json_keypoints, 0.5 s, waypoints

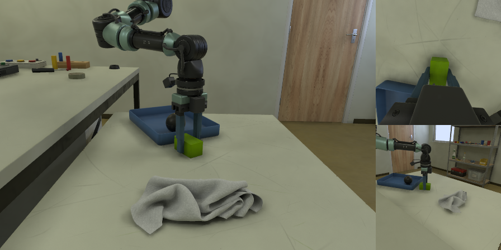R 515 121 738, 0 0 -100, 58 -81 0, 39. Camera 1189 103 1019, -95 2 -32, 1 100 2
{"arm": {"points": [515.4, 121.1, 858.1, 498.1, 145.2, 738.2, 532.2, 97.5, 738.1]}}

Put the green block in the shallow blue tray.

{"arm": {"points": [509.6, 119.6, 896.6, 496.8, 138.0, 776.6, 521.9, 101.7, 776.5]}}
